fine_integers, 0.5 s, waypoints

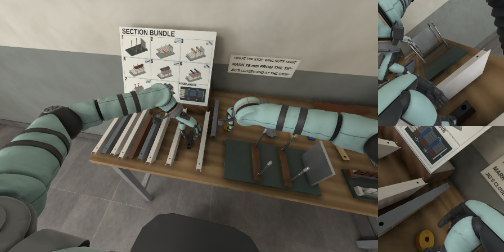R 557 -61 44, 0 0 -100, 99 17 0, 26, tips 13 13 105, 13 65 105, 5 37 62. L 464 91 43, -17 -7 -98, -4 100 -7, 22, tips 13 -22 105, 18 -57 106, 3 -57 105. Base. Head 12 46. Camera 124 17 550, 61 14 -78, 20 -98 -2
55739,-6132,4392,-20225,-23995,24,2556,1284,1294,10467,1297,6533,10550,480,3689,6238,46401,9090,4262,498,-29649,1078,2242,1302,-2172,10470,1762,-5684,10552,347,-5665,10544,0,0,0,2011,8005

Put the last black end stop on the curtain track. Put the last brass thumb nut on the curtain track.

55750,-6118,1566,-20227,-24003,11,2582,1264,1298,10483,1286,6503,10546,478,3694,6233,46503,9053,2032,504,-29650,1075,2248,1315,-2153,10473,1769,-5653,10600,350,-5657,10547,-2,16,1,2039,7993
